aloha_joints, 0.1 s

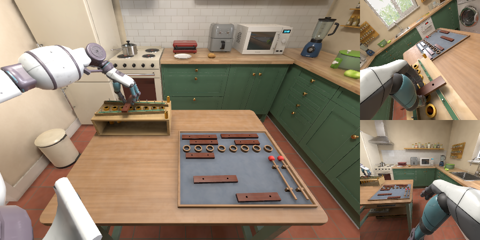R joints 14 58 64 111 117 -102 3, 401 -551 1152, -7 55 -83, 92 36 15, 119, tips 21 -13 152, 30 130 154, 6 130 155. L joints 149 97 -116 86 119 -75 -64, 549 706 974, 0 1 -100, -65 76 1, 24, tips 21 -36 153, 33 -80 155, 9 -80 155. Torso joints 406. Base. Head 40 38. Camera 212 56 1370, 60 51 -61, 65 -76 0
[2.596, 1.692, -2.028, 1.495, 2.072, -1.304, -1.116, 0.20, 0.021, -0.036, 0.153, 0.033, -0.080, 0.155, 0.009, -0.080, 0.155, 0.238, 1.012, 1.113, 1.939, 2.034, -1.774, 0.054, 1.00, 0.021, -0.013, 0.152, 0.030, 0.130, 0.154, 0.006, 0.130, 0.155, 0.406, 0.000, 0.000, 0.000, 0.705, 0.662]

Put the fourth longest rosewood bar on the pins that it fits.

[2.586, 1.693, -2.034, 1.494, 2.076, -1.292, -1.128, 0.07, 0.022, -0.044, 0.151, 0.033, -0.075, 0.153, 0.009, -0.075, 0.153, 0.238, 1.011, 1.114, 1.939, 2.034, -1.774, 0.054, 1.00, 0.021, -0.013, 0.152, 0.030, 0.130, 0.154, 0.006, 0.130, 0.155, 0.406, 0.000, 0.000, 0.000, 0.705, 0.662]
